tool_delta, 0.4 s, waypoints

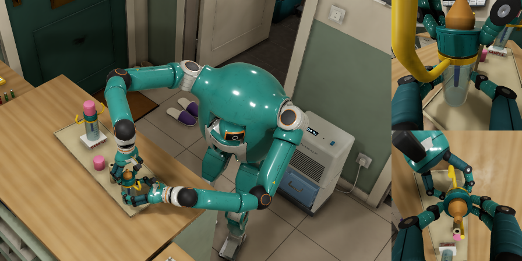R -163 1346 1093, 1 100 -1, -74 0 -67, 44, tips 0 -30 145, 12 31 146, -12 31 146. L -160 1423 1090, -92 25 31, 32 0 95, 48, tips 0 33 145, 12 -32 146, -12 -33 146. Base. Camera 1500, 4 71 70, 100 -6 0

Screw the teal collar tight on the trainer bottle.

R500500500500500601487t500519495i500484497m500484497 L498500500500499499486t500472490i500523494m500523494
